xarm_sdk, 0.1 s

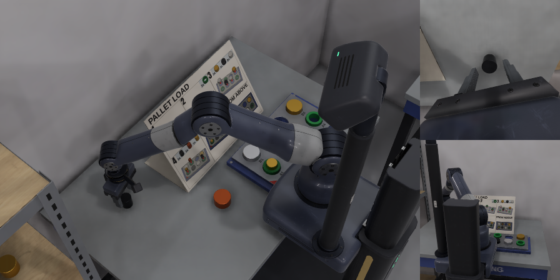R 534 376 58, 0 0 -100, -25 97 0, 59. Base. Camera -290 875 1616, 39 -43 -81, -77 -63 -4
arm.set_servo_cartesian([534.1, 376.4, 58.5, -179.8, 0.0, -165.7])
arm.set_gripper_position(456)
base.move(0.0, 0.0, 0.0)

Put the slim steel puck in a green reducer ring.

arm.set_servo_cartesian([533.5, 374.5, 46.4, -179.9, 0.1, -165.8])
base.move(0.1, 0.1, 0.0)
